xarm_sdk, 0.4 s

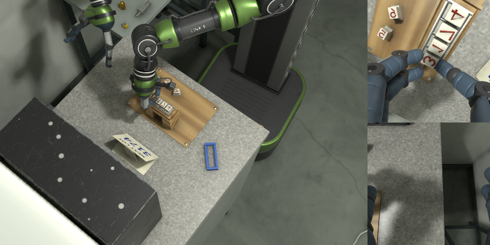R 532 -373 170, 63 -8 -78, -5 -100 6, 126, tips 0 -75 146, 12 74 147, -12 74 147. L 541 -148 108, -14 2 -99, 96 26 -13, 13, tips 0 16 145, 12 -15 147, -12 -13 146. Camera 1011 249 1324, -34 -21 -92, -52 86 0
right.set_servo_cartesian([531.8, -373.4, 169.9, 175.8, -38.9, -0.4])
right.set_gripper_position(850)
right.move_thumb(0.0, -74.9, 145.6)
right.move_index(11.5, 73.6, 146.7)
right.move_middle(-11.5, 73.6, 146.7)
left.set_servo_cartesian([541.5, -148.4, 107.7, -172.3, -3.3, 104.5])
left.set_gripper_position(89)
left.move_thumb(0.0, 16.5, 145.0)
left.move_index(11.5, -14.8, 146.9)
left.move_middle(-11.5, -12.9, 145.6)

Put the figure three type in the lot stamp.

right.set_servo_cartesian([531.8, -373.2, 170.0, 175.7, -38.9, -0.4])
left.set_servo_cartesian([541.4, -148.5, 106.6, -172.2, -3.3, 104.6])
left.set_gripper_position(199)
left.move_thumb(0.0, 27.1, 145.7)
left.move_index(11.5, -24.8, 146.7)
left.move_middle(-11.5, -23.2, 146.6)
